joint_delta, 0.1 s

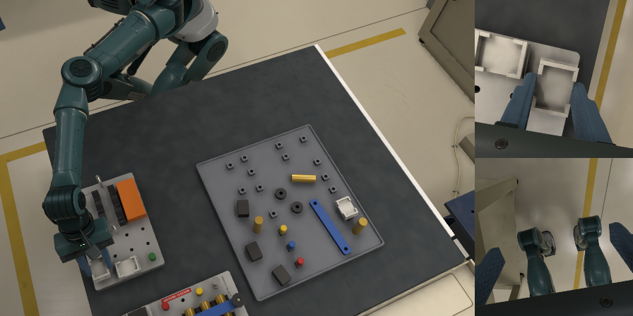R joints 104 15 -70 88 -76 114 -101, 416 -29 228, 0 0 -100, 0 -100 0, 110. L joints 94 15 98 43 74 67 19, 543 641 39, 10 35 -93, 96 -27 0, 36. Torso joints 165. Base. Camera 516 1039 1034, -35 -37 -86, -77 63 4

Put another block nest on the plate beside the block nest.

L496500502501501497500464 B500500500
